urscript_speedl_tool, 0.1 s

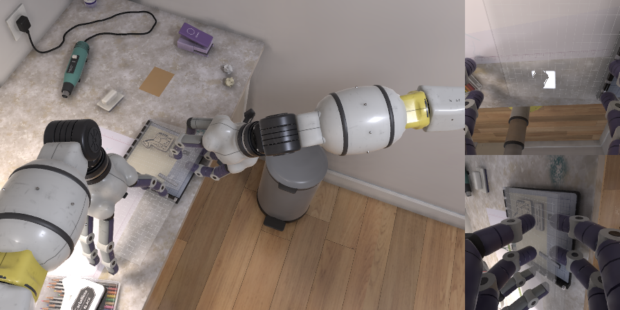R -54 1079 646, -62 73 28, 66 68 -30, 21, tips 29 -23 235, 29 24 235, -29 24 235, -29 -23 234. L -201 1093 437, 20 97 -11, 44 2 90, 202, tips 30 117 234, 29 -117 234, -29 -117 234, -29 117 234. Camera 1143, 5 86 51, 100 -6 0

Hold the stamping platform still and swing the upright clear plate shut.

speedl(in_tool([0.006, 0.050, -0.008, 0.00, 0.00, 0.00]), a=5) # right
rq_move(229) # right
set_thumb([0.000, 0.000, 0.000]) # right
set_index([0.000, 0.000, 0.000]) # right
set_middle([0.000, 0.000, 0.000]) # right
set_ring([0.000, 0.000, 0.000]) # right
speedl(in_tool([0.000, 0.000, 0.000, 0.00, 0.00, 0.00]), a=5) # left
rq_move(10) # left
set_thumb([0.000, 0.000, 0.000]) # left
set_index([0.000, 0.000, 0.000]) # left
set_middle([0.000, 0.000, 0.000]) # left
set_ring([0.000, 0.000, 0.000]) # left
